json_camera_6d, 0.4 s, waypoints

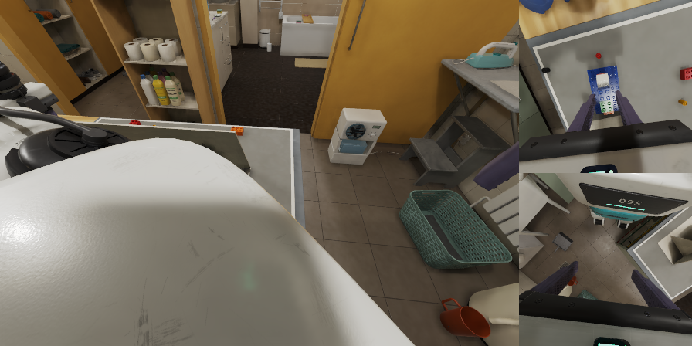R 208 40 94, 0 66 75, -58 -62 54, 128. L -571 -72 559, 0 66 75, 20 -74 65, 48. Base. Head 54 49. Camera 489, 0 -66 -75
{"right": {"position": [0.208, 0.040, 0.094], "rotation": [-0.818, 0.432, -0.380, -0.576, -0.617, 0.536], "gripper": 0.128}, "left": {"position": [-0.571, -0.072, 0.559], "rotation": [-0.981, -0.148, 0.129, 0.196, -0.736, 0.648], "gripper": 0.048}, "base": [0.000, 0.000, 0.000], "head": [0.951, 0.851]}

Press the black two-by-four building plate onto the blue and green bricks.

{"right": {"position": [0.208, 0.041, 0.094], "rotation": [-0.819, 0.431, -0.379, -0.574, -0.619, 0.537], "gripper": 0.128}, "left": {"position": [-0.549, -0.137, 0.567], "rotation": [-0.997, -0.053, 0.052, 0.074, -0.751, 0.656], "gripper": 0.080}, "base": [0.000, 0.000, 0.000], "head": [0.948, 0.851]}
